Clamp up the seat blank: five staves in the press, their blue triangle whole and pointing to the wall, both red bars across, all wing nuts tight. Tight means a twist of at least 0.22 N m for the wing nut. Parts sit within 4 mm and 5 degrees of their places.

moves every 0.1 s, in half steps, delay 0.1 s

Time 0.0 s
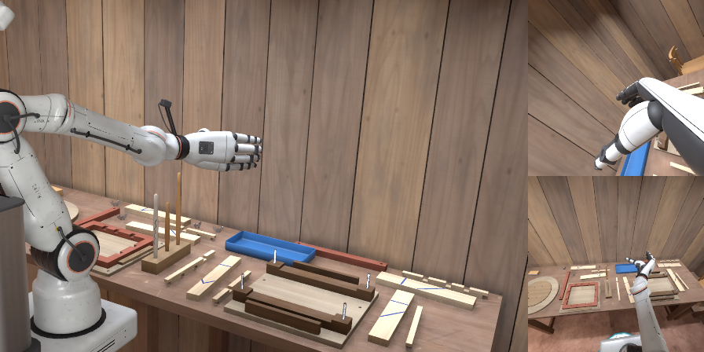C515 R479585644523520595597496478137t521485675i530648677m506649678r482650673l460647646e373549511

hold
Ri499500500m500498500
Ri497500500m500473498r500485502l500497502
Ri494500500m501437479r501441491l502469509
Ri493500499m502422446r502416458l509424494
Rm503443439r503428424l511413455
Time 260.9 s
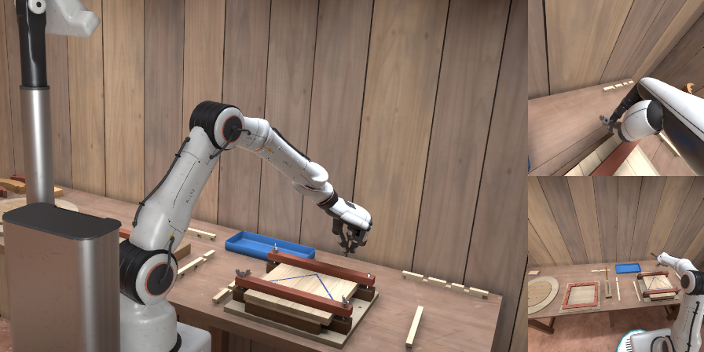C515 R576663644507598517599491509000t522556676i523575679m509564589r485561579l469559572e476557556

R540488399497526503500
R536492411497522503500
R525508432497514501500
R514516456
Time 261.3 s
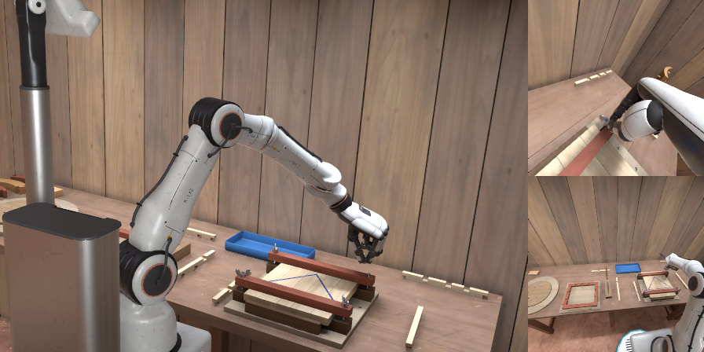C515 R584661623507599515599495491000t522557676i523576679m509564589r485561579l469559572e477554550

R504510480498502499500
hold
Rt504514495i503484494
Rt504508498i502490497r500501499
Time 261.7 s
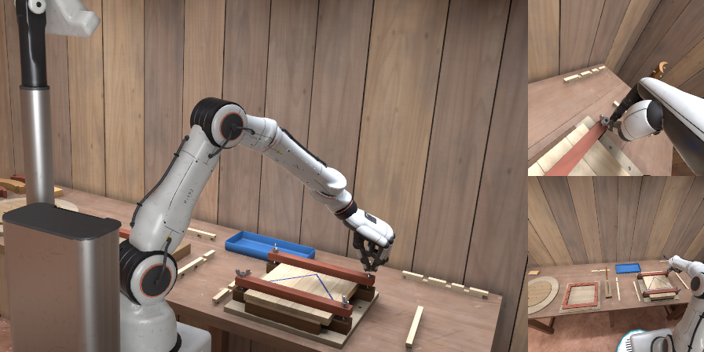C515 R586664617507599514599495488000t522557676i523576679m509564589r485561579l469559572e478554549

hold
hold
Rt502509497i501490497
hold
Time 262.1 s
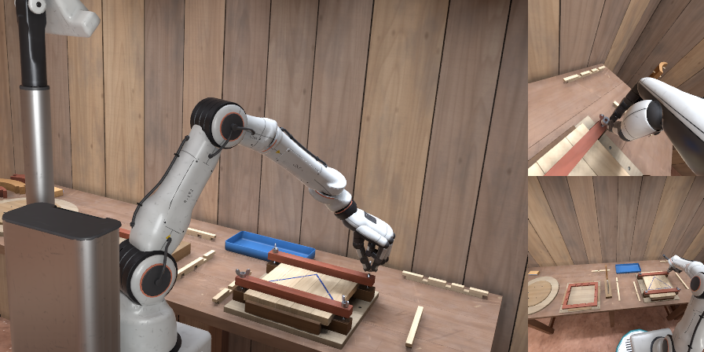C515 R586664617507599514599495488000t523556677i524576679m509564589r486561579l469559572e478554549

hold
R496498501494502498500
R496498501490502497500
R495498503489500496500t503511497
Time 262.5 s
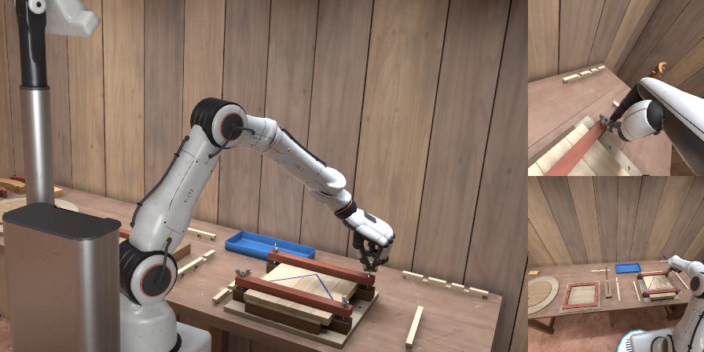C515 R586664617507599512599494487000t523555677i523576679m509564589r486561579l469559572e478554549

R497498501490500497500t502510497
R498500499494502498500
hold
R498498499
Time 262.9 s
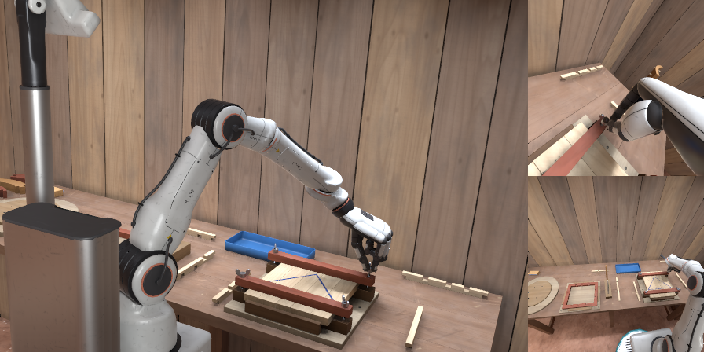C515 R586664617509599505599491487000t523556677i523576679m509564589r486561579l469559572e478555552

hold
hold
R496500499499498502500
R496502499
R499502497
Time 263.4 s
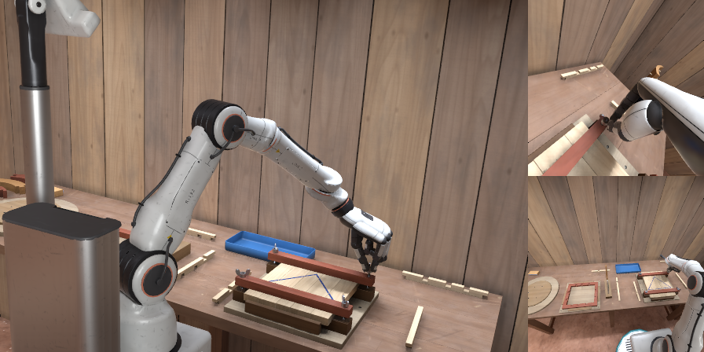C515 R585664617509600505599492488000t523556677i523576679m509564589r486561579l469559572e478555552

R499504496
R497504495
R497506497
R498506499
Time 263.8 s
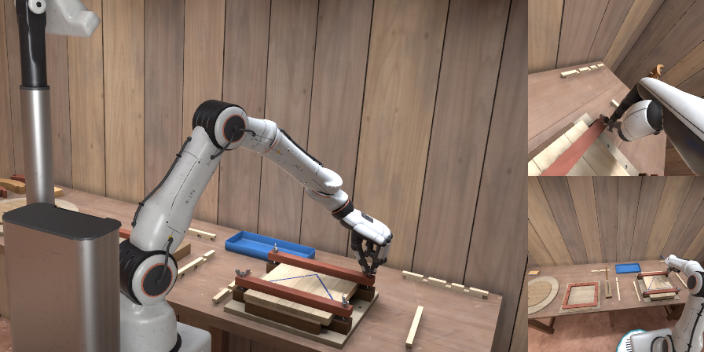C515 R585666617509600505599492488000t523556677i523576679m509564589r486561579l469559572e479556552

R498506499500502500500
R496502499500512500500
R492500500500526500500i502489496
R491498501500534500500
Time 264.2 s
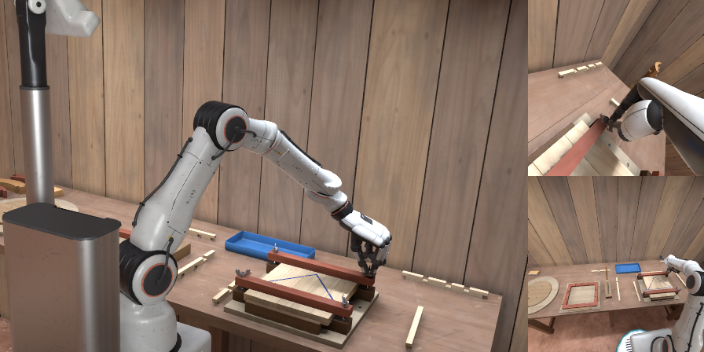C515 R585667617509599504597492478000t523556677i523576679m509564589r486561579l469559572e479557554

R494498500498536499500t502512496i502487496
R493498502498536499500t502514495i502485495
R493498502500536500500t502515495i503483494
R493498502500534500500t502517494i503481493
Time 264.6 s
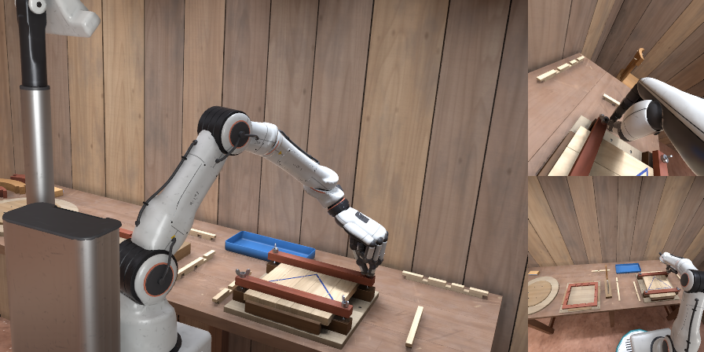C515 R584667617510599502589492455000t523556676i523576679m509564589r486561579l469559572e481560559

R495498503497532501500t503519493i504480492
R495498503497528501500
R495498503500522500500
R497492503500512500500
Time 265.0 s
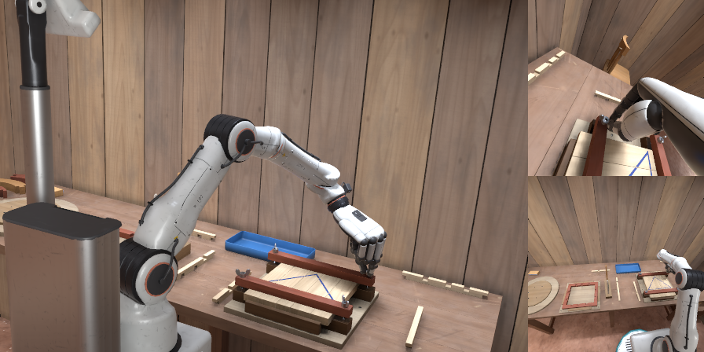C515 R583667618510599499576492436000t523557676i525576679m509564589r486561579l469559572e484565565

R497486501
R500482500
R500480500
R500480500
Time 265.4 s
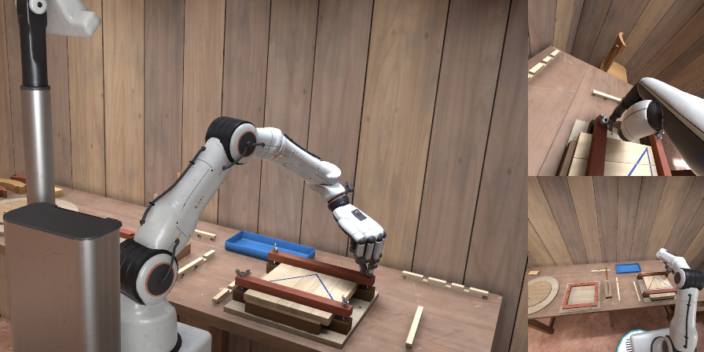C515 R583666618510600498574492433000t523557676i525576679m509564589r486561579l469559572e484567566

hold
hold
hold
R499488504503500505500t501509497i500489496
R500490508506500508500t501500500i500501500
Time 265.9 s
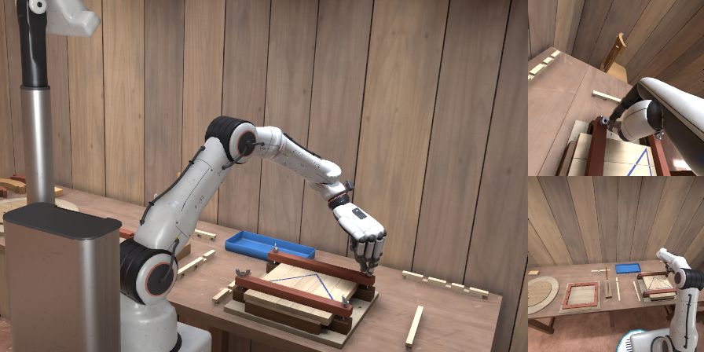C515 R583665618509600498574492434000t523557676i525576679m509564589r486561579l469559572e485567566

R500492508507500511500t500499500
R496502507505500512500t500497500i501501500
R496508507505500512500t500496500i500501499
R498508508505500512500t500496500i500501499
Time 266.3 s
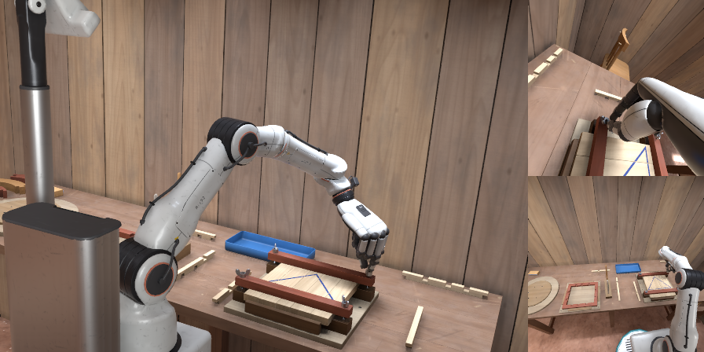C515 R583664620502600502575500433000t523556676i525580680m509564589r486561579l469559572e486568566

R496506505505500512500t500491500i499507498m500499506r500498505l501498505
R496504505505500512500t499486501i497513498l500498505
R497504503504500508500t499482501i497519497m500498511r500497510l501497508
Rt499485500i496521497m500500506r500499506l500499505
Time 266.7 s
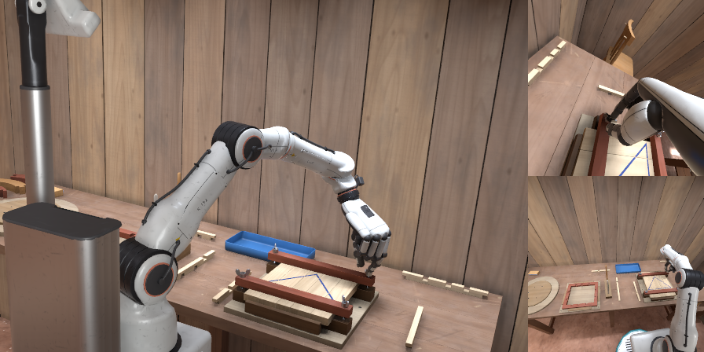C515 R583665622494600505574508433007t523547676i524587678m509563593r486560583l469558576e488570566

Rt499491500i497518499m500502506r500500505l500500504
Ri499502502m500500503r500500503l501500502
Ri501495502m500499505r500500503l501500502
Ri501493502l501500502
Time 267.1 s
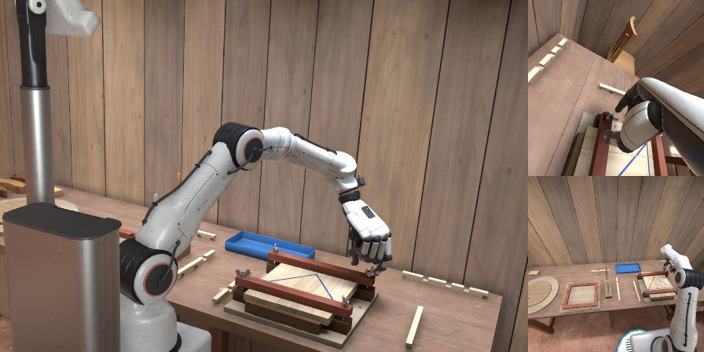C515 R583665622493600506574509433032t521533677i520608676m509563601r486559590l469557581e489570566

R497498497500498500500r500499502l500500502
R486498491500488500500
R471500487500478500500i500498500m500500501r500499502l501499501
R457500497500472500500l501499501
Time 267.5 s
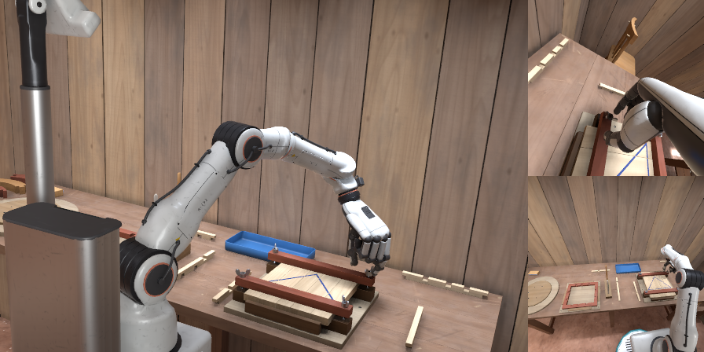C515 R581666621493600505578509438028t521532677i521601678m509561605r486557593l469556584e486566563

R453498515501472498500
R467498532501472498500
R490500539500472500500
R516500534499472502500i501496500
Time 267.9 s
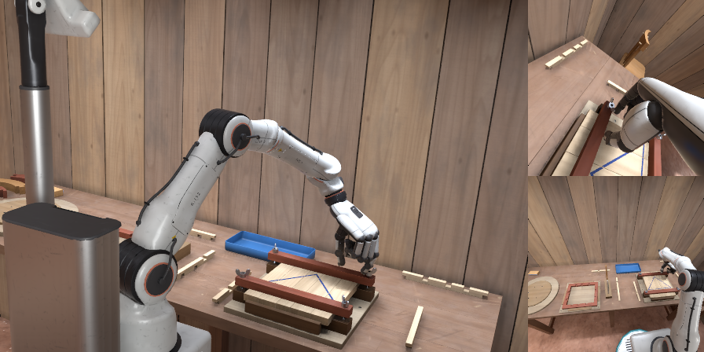C515 R574666624493600504588508454029t521532677i521603678m509561605r486557594l470555585e481562561

R537498522502470501500
R547498496502470501500
R544498468502472501500
R527498446503472499500
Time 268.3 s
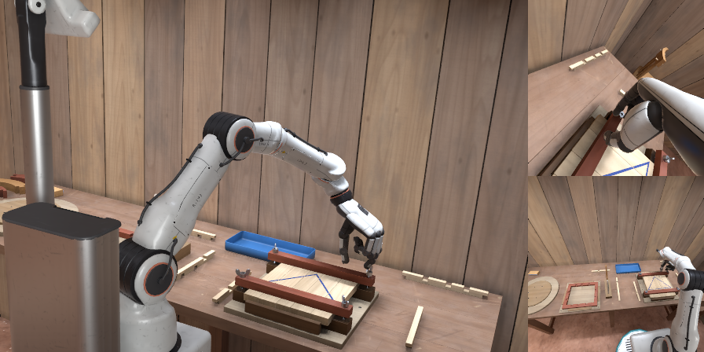C515 R580666629491600501596509475025t521532677i522596678m509561605r486557594l470555585e484564562

R506496435503472499500i499504500
R478496443503472499500i499504500
R458498460503472499500i499503500
R450500486500472500500i499500499
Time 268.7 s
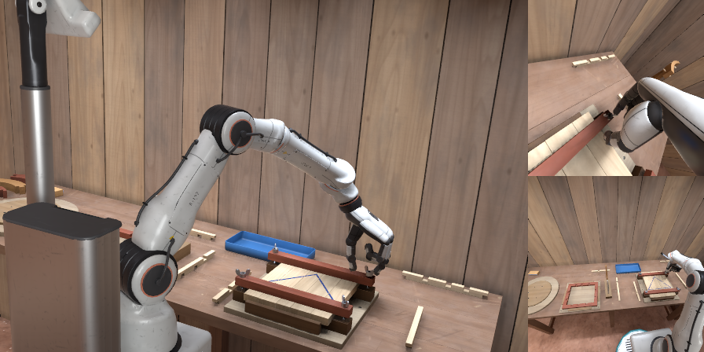C515 R582666618491600500600509497028t521532677i522601678m509562605r486557594l470555585e481557552

R453500509500472500500i499498499
R474498530500474500500i500496499
R496498541499472502500i500495500
R522498536501470503500i501495500
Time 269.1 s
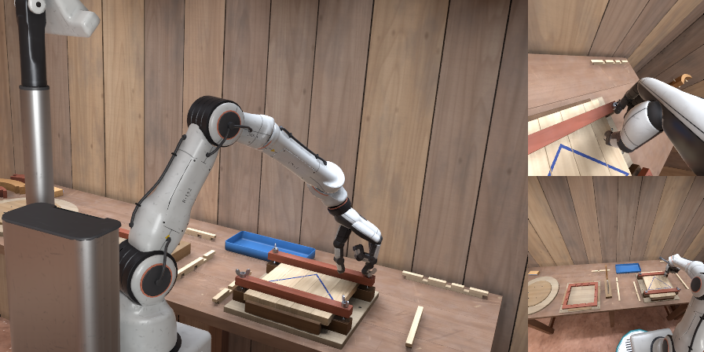C515 R573666620492600497597508521028t521532677i520602678m509561605r486557594l470555585e477554549

R543500524501470503500i501498500
R552500495502472501500
R551498470503472499500i500502501
R533496449503472499500i499504501
